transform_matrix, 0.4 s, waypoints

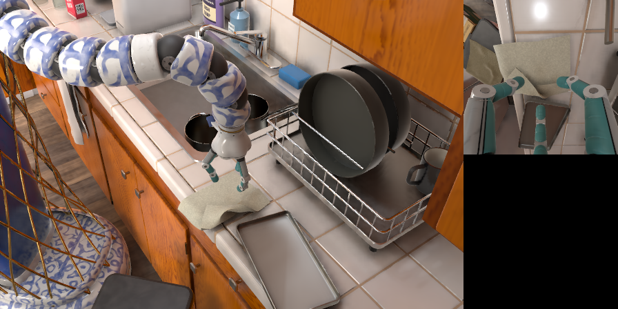R 776 -215 92, 0 0 -100, 97 24 0, 61, tips 0 -39 147, 33 19 147, -34 19 147. Camera 949 -1081 964, -14 73 -67, 98 19 0
matrix: -0.243 0.970 0.001 0.776 0.970 0.243 -0.001 -0.215 -0.001 0.001 -1.000 0.092; gripper: 0.061; thumb: 0.000 -0.039 0.147; index: 0.033 0.019 0.147; middle: -0.034 0.019 0.147

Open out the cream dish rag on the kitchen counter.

matrix: -0.342 0.940 0.001 0.804 0.940 0.342 0.004 -0.219 0.003 0.002 -1.000 0.055; gripper: 0.055; thumb: 0.000 -0.037 0.147; index: 0.031 0.018 0.147; middle: -0.031 0.018 0.147
